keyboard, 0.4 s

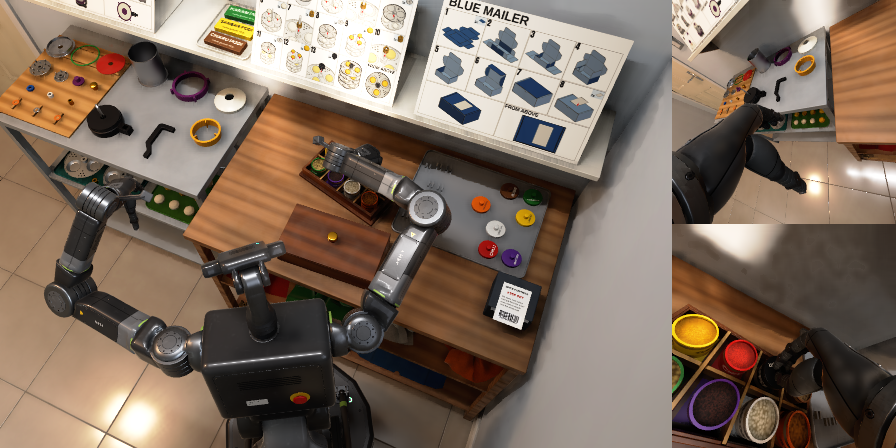R 52 1396 978, 10 99 4, 69 -9 72, 2, tips 14 37 123, 24 51 125, 6 58 126, -10 43 56, -22 42 51. L -564 1243 761, 0 100 0, 11 0 -99, 96, tips 15 12 123, 21 -106 124, 4 -106 125, -13 -107 122, -28 -104 102. Base. Camera 1471, -2 87 49, 100 3 0

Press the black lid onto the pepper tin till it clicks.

R> f3 s1 x2 thumb 1 1 0 index 0 1 0
